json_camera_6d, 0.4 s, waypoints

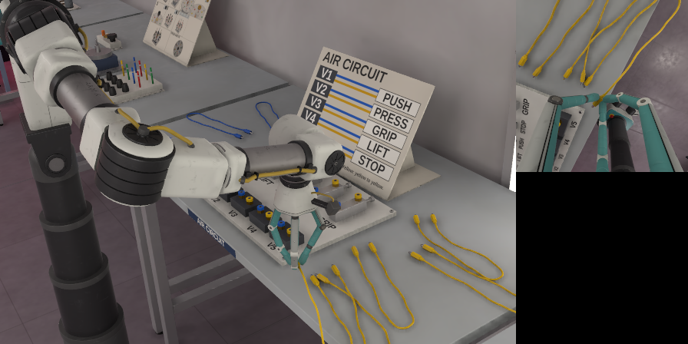R 76 183 1401, 3 83 56, -90 27 -34, 5, tips 0 -12 199, 5 5 197, -5 5 197. Base. Camera 902, -7 -88 -48
{"arm": {"position": [0.076, 0.183, 1.401], "rotation": [0.435, 0.495, -0.752, -0.900, 0.267, -0.345], "gripper": 0.005, "thumb": [0.000, -0.012, 0.199], "index": [0.005, 0.005, 0.197], "middle": [-0.005, 0.005, 0.197]}, "base": [0.000, 0.000, 0.000]}

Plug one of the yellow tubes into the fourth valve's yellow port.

{"arm": {"position": [0.078, 0.155, 1.377], "rotation": [0.710, 0.306, -0.634, -0.702, 0.377, -0.604], "gripper": 0.011, "thumb": [0.001, 0.010, 0.190], "index": [-0.008, -0.012, 0.188], "middle": [0.002, -0.011, 0.191]}, "base": [0.000, 0.000, 0.000]}
